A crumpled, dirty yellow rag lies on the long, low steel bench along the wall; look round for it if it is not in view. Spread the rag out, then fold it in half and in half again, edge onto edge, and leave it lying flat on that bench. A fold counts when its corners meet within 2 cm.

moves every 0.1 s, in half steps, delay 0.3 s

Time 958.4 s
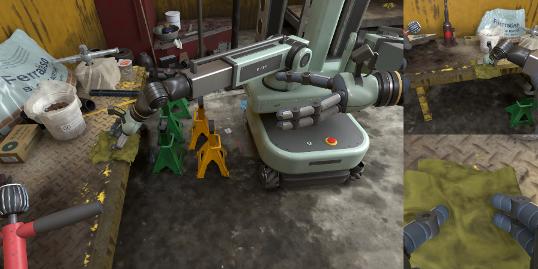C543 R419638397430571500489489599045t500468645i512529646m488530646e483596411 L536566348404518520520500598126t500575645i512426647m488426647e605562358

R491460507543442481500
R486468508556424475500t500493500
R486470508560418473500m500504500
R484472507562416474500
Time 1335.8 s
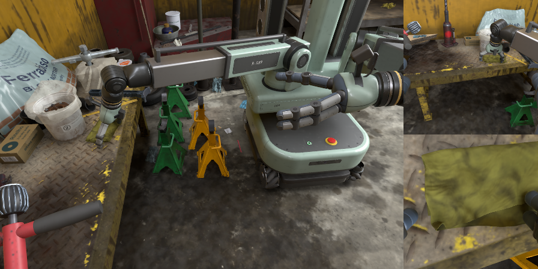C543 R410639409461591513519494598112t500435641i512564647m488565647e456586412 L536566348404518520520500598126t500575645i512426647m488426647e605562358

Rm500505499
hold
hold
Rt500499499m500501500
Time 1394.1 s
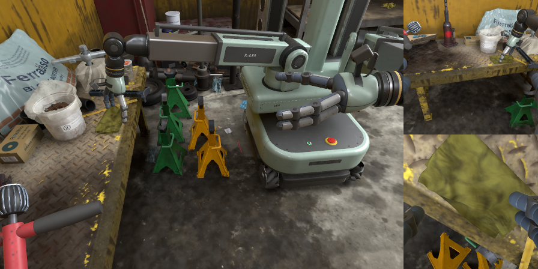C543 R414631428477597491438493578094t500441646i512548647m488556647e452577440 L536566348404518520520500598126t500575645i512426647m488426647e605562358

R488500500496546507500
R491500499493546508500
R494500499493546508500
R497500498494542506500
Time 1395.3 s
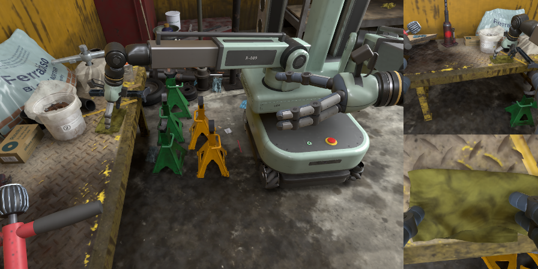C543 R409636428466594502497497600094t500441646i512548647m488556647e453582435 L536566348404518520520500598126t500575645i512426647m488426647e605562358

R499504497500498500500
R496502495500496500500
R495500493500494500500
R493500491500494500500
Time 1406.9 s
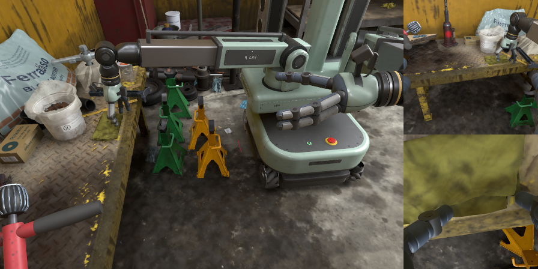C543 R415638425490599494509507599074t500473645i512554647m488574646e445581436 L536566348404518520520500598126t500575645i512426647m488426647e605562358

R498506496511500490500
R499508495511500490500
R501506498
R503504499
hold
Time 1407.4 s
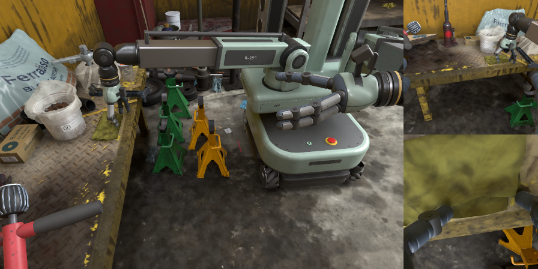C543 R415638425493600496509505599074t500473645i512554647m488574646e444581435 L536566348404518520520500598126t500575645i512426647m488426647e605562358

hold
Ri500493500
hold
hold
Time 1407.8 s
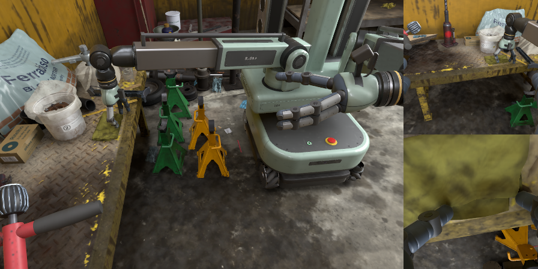C543 R415639425495600499509502600074t500473645i512555647m488574646e442582433 L536566348404518520520500598126t500575645i512426647m488426647e605562358

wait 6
R501500498503500499500
R501498498506500501500
R501498498511500502500
R501494498511500502500
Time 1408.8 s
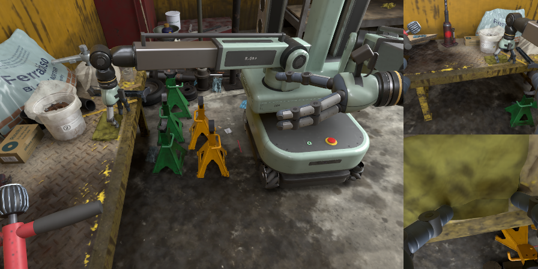C543 R415639425495600499509502600072t500473645i512549647m488574646e442582433 L536566348404518520520500598126t500575645i512426647m488426647e605562358

R501486498
R501478498502500501500
R502470489498500508500
R501466478495500516500
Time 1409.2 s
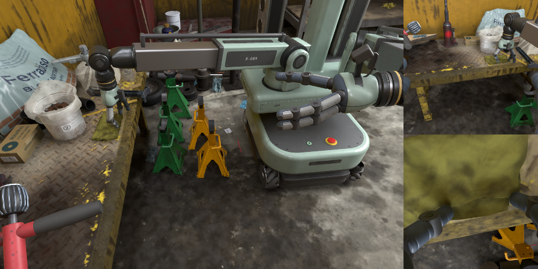C543 R415639425495600504509497600071t500473645i512548647m488574646e442581430 L536566348404518520520500598126t500575645i512426647m488426647e605562358

R502466469495500525500
R501468466495500525500
R502476476496500519500
hold
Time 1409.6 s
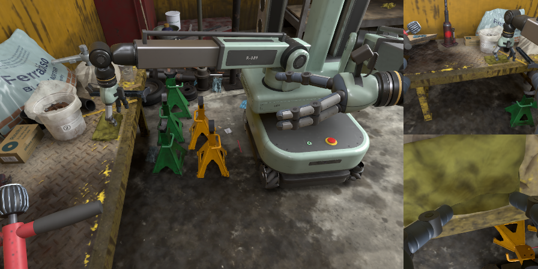C543 R415634423490599503510498600071t500472645i512548647m488574646e444578429 L536566348404518520520500598126t500575645i512426647m488426647e605562358

hold
hold
R500496500
hold
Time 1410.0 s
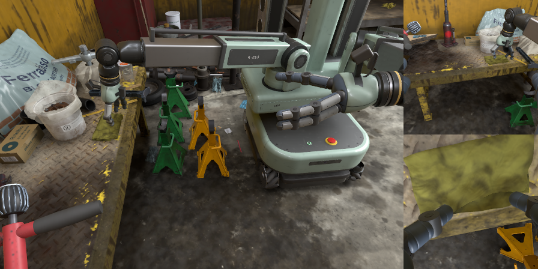C543 R415631419480598501510501600071t500472645i512548647m488574646e450576427 L536566348404518520520500598126t500575645i512426647m488426647e605562358

R500500504498500496500
R501504514491500488500
R500508523486498480500
R501510531483498474500
R501514526484498477500
R502518517
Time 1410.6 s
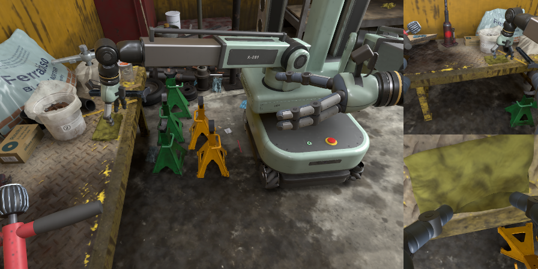C543 R415632419482598499510503600071t500472645i512548647m488574646e449576428 L536566348404518520520500598126t500575645i512426647m488426647e605562358

R500516507492500493500
R500512504492500498500
R501506503491500499500
R502504501491500499500
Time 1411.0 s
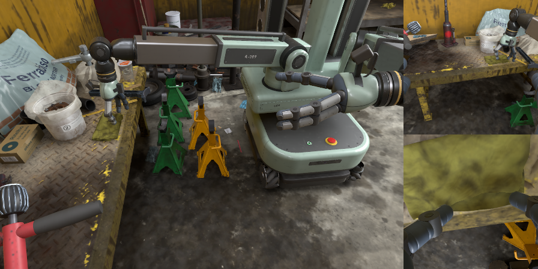C543 R415634423495599490509510599071t500472645i512548647m488574646e442578436 L536566348404518520520500598126t500575645i512426647m488426647e605562358

R502504501491500499500
R502504501491500499500
R501502503
hold
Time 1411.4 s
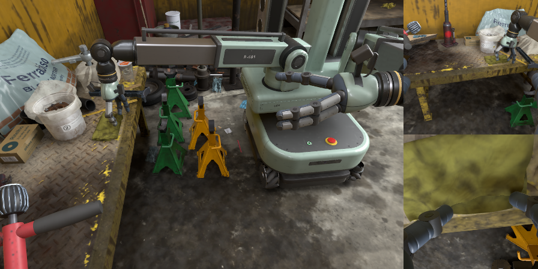C543 R415636424496599486509515598071t500472645i512548647m488574646e442580439 L536566348404518520520500598126t500575645i512426647m488426647e605562358

hold
hold
R501498498502500501500
R501496498504500500500
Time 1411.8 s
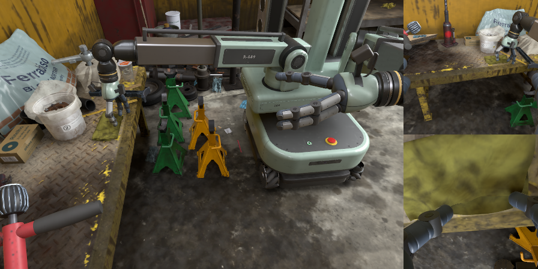C543 R415637424496598482509518598071t500472645i512547647m488574646e442581441 L536566348404518520520500598126t500575645i512426647m488426647e605562358

R501492498506500501500
R501488498507500500500
R501482498511500502500
R500480496515500502500
R502478489516500509500
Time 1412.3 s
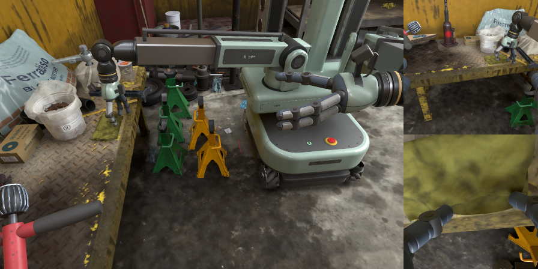C543 R415637424496599484509516598071t500472645i512547647m488574646e442580440 L536566348404518520520500598126t500575645i512426647m488426647e605562358

R500476484515502518500
R501476482514502524500
R502476480513502526500
R501482487509500519500
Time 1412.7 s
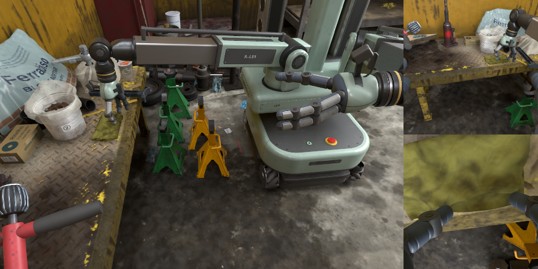C543 R415634423494599491509509599071t500472645i512548647m488574646e442578435 L536566348404518520520500598126t500575645i512426647m488426647e605562358

hold
hold
hold
hold
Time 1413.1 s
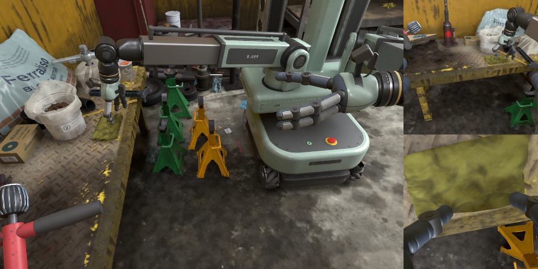C543 R415631421481598499509503600071t500472645i512548647m488574646e449576430 L536566348404518520520500598126t500575645i512426647m488426647e605562358

Ri500507500
hold
hold
hold
hold
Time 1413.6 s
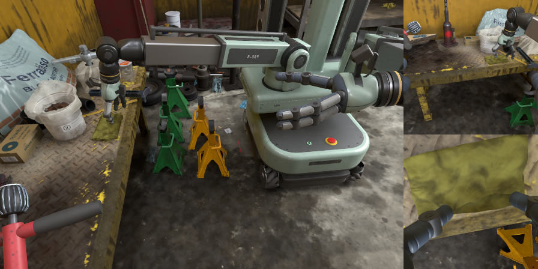C543 R415630420480598499509502600072t500472645i512549647m488574646e450575429 L536566348404518520520500598126t500575645i512426647m488426647e605562358

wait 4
R500508507500500493500
R503516515498500483500
R501524522498500476500
R503526523496500475500
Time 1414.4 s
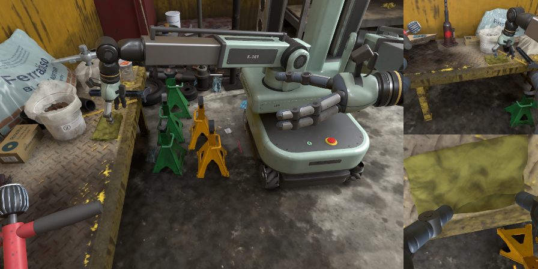C543 R415631420480598499509502600075t500472645i512554647m488574646e450575429 L536566348404518520520500598126t500575645i512426647m488426647e605562358

R503526515497500482500
R501524510499500490500
R501520503
R502514501
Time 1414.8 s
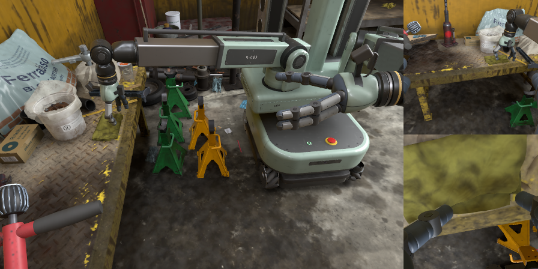C543 R415635424492600498509503600075t500472645i512554647m488574646e444578432 L536566348404518520520500598126t500575645i512426647m488426647e605562358

R502510501
R502506501
R500504500
hold
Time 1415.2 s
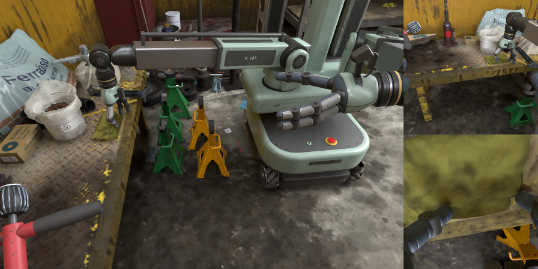C543 R415639424495600498510503600075t500472645i512554647m488574646e442581433 L536566348404518520520500598126t500575645i512426647m488426647e605562358

R501502498
hold
hold
Ri500493500
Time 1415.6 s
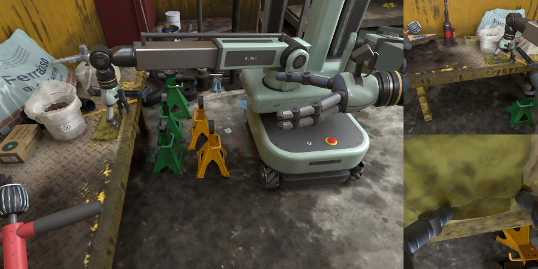C543 R415639425495600498510502600075t500473645i512554647m488574646e442582433 L536566348404518520520500598126t500575645i512426647m488426647e605562358

hold
hold
hold
hold
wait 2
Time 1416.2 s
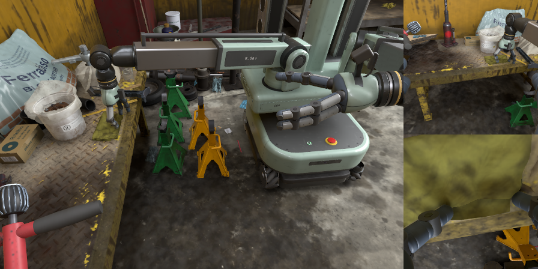C543 R415639425495600498510502600072t500473645i512550646m488574646e442582433 L536566348404518520520500598126t500575645i512426647m488426647e605562358

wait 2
R501500498502500501500
R501500498504500500500
R501498498509500501500
R501494498509500501500
R501486498
R502480501500500500500
R502480501
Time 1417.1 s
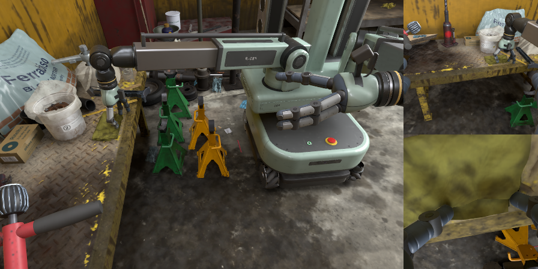C543 R415639424495600500509500600071t500473645i512548646m488574646e442582432 L536566348404518520520500598126t500575645i512426647m488426647e605562358

hold
hold
hold
hold
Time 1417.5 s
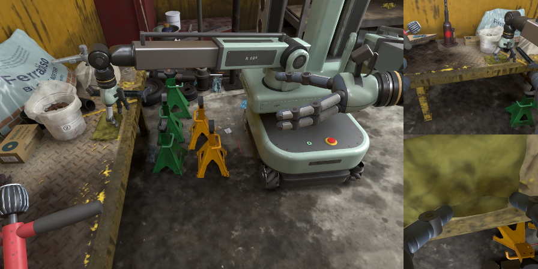C543 R415637424495600502510499600071t500473645i512548646m488574646e442580431 L536566348404518520520500598126t500575645i512426647m488426647e605562358

R500496496488500500500
R500494493478500499500
R500496496478500499500
R499500497482500499500
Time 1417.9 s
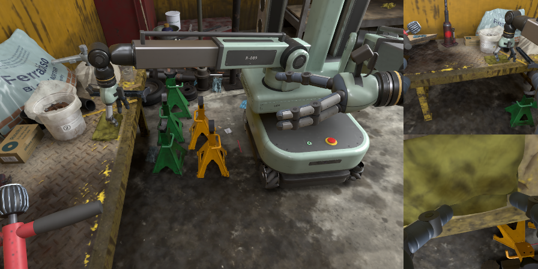C543 R415636424495600501509499600071t500472645i512548646m488574646e442579431 L536566348404518520520500598126t500575645i512426647m488426647e605562358

R500502500488500500500
R501504503491500499500
R502502501491500499500
R502502501491500499500
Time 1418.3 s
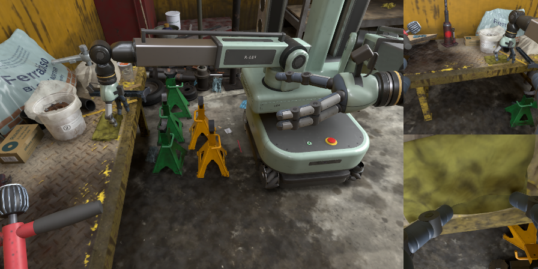C543 R415637423496599490510511599071t500472645i512548646m488574646e442579436 L536566348404518520520500598126t500575645i512426647m488426647e605562358

hold
hold
R500498500
R500494500500500500500
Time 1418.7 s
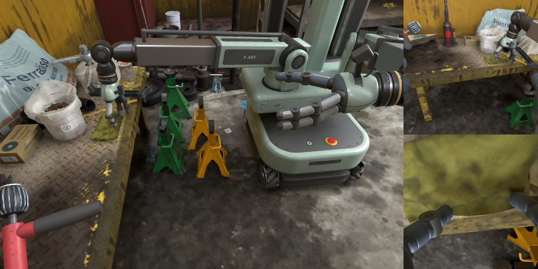C543 R415637423496599485510516598071t500472645i512548646m488574646e442581439 L536566348404518520520500598126t500575645i512426647m488426647e605562358

R501490498502500501500
R501488498504500500500
R501482498509500501500
R502480497512500503500
R502476489515500511500
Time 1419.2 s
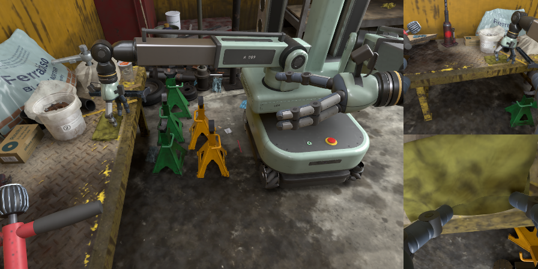C543 R415637423496599484510516598071t500472645i512548646m488574646e442580439 L536566348404518520520500598126t500575645i512426647m488426647e605562358

R500474484515500518500
R500474479514502524500
R501474478513502526500
R502482485509502519500
